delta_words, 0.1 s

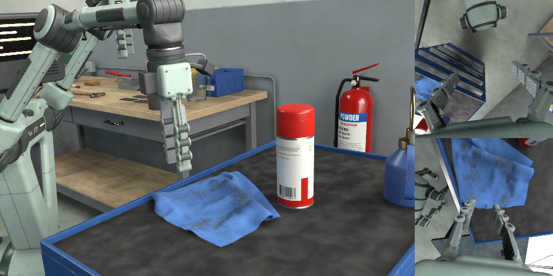R -65 229 706, 3 100 0, 42 -2 -91, 42. L -221 87 1152, 0 100 0, -4 0 100, 116. Camera 331, -2 27 96, 100 6 0

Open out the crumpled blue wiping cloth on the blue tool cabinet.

R left 10 up 2 near 15 ccw 9 tipleft 1 L right 0
